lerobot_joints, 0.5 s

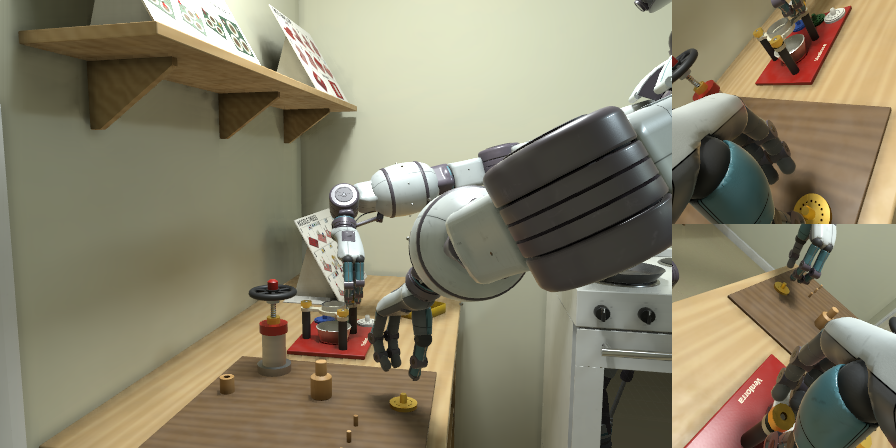R joints 91 39 -88 68 120 -75 -92, 751 -199 115, 1 1 -100, -37 93 1, 32, tips 21 32 153, 33 84 155, 9 84 154. L joints 80 62 -94 129 34 -51 51, 528 151 87, 0 1 -100, -85 53 0, 40, tips 21 -28 153, 34 -88 154, 9 -88 154. Torso joints 525. Base. Camera 282 1089 457, 37 -92 -12, -93 -37 -1
{"right_j1.pos": 90.8, "right_j2.pos": 38.8, "right_j3.pos": -88.1, "right_j4.pos": 67.8, "right_j5.pos": 120.0, "right_j6.pos": -75.4, "right_j7.pos": -91.6, "right_grip.pos": 27, "right_thumb_x.pos": 20.9, "right_thumb_y.pos": 31.6, "right_thumb_z.pos": 153.0, "right_index_x.pos": 33.5, "right_index_y.pos": 83.9, "right_index_z.pos": 154.5, "right_middle_x.pos": 8.7, "right_middle_y.pos": 84.4, "right_middle_z.pos": 154.0, "left_j1.pos": 80.2, "left_j2.pos": 62.4, "left_j3.pos": -93.9, "left_j4.pos": 129.0, "left_j5.pos": 34.1, "left_j6.pos": -50.8, "left_j7.pos": 51.2, "left_grip.pos": 33, "left_thumb_x.pos": 21.3, "left_thumb_y.pos": -27.9, "left_thumb_z.pos": 153.2, "left_index_x.pos": 33.6, "left_index_y.pos": -87.7, "left_index_z.pos": 154.4, "left_middle_x.pos": 9.2, "left_middle_y.pos": -88.3, "left_middle_z.pos": 154.2, "t1.pos": 524.7, "forward.pos": 0.0, "left.pos": 0.0, "turn_left.pos": 0.0}

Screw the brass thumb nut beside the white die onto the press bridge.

{"right_j1.pos": 94.2, "right_j2.pos": 26.0, "right_j3.pos": -93.0, "right_j4.pos": 53.6, "right_j5.pos": 113.5, "right_j6.pos": -102.5, "right_j7.pos": -132.4, "right_grip.pos": 28, "right_thumb_x.pos": 21.0, "right_thumb_y.pos": 31.2, "right_thumb_z.pos": 153.0, "right_index_x.pos": 33.5, "right_index_y.pos": 83.9, "right_index_z.pos": 154.5, "right_middle_x.pos": 8.7, "right_middle_y.pos": 84.5, "right_middle_z.pos": 154.0, "left_j1.pos": 80.2, "left_j2.pos": 62.4, "left_j3.pos": -93.8, "left_j4.pos": 129.1, "left_j5.pos": 34.0, "left_j6.pos": -50.9, "left_j7.pos": 51.2, "left_grip.pos": 33, "left_thumb_x.pos": 21.4, "left_thumb_y.pos": -28.3, "left_thumb_z.pos": 153.3, "left_index_x.pos": 33.6, "left_index_y.pos": -86.9, "left_index_z.pos": 154.3, "left_middle_x.pos": 9.2, "left_middle_y.pos": -88.3, "left_middle_z.pos": 154.2, "t1.pos": 524.5, "forward.pos": 0.0, "left.pos": 0.1, "turn_left.pos": 0.0}
